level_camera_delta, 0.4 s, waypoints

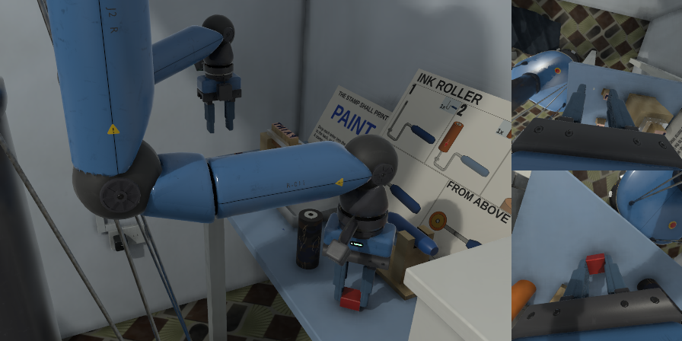R 153 501 566, 0 100 0, -94 0 35, 28. L -84 434 1081, -1 100 0, 92 0 40, 38. Base. Camera 526, 0 46 89, 100 -1 0

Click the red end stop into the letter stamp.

R491431526501526499492 B500500500
